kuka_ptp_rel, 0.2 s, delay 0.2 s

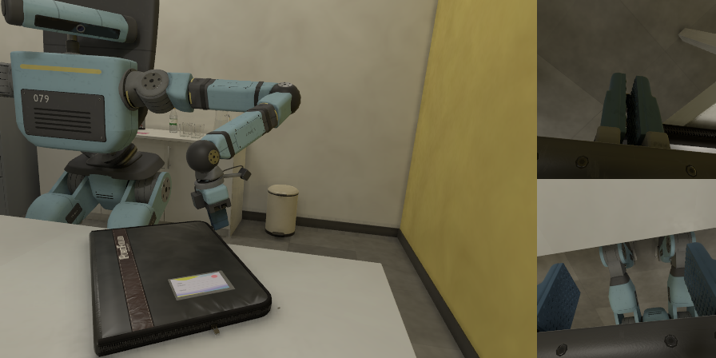R joints 94 10 -76 83 -88 105 -106, 589 31 288, 0 0 -100, 0 -100 0, 94. L joints 35 92 -57 116 74 -84 -27, 377 598 21, -15 23 -96, 82 57 1, 6. Torso joints 155. Camera 1188 813 337, -97 -12 -23, -14 99 7

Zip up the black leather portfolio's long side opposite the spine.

R: PTP_REL {A1 0.00, A2 0.04, A3 0.02, A4 0.06, A5 0.01, A6 0.00, A7 0.02}
L: PTP_REL {A1 0.18, A2 -0.04, A3 0.22, A4 -0.08, A5 0.29, A6 -0.43, A7 -0.06}
L: GRIP(28.4)
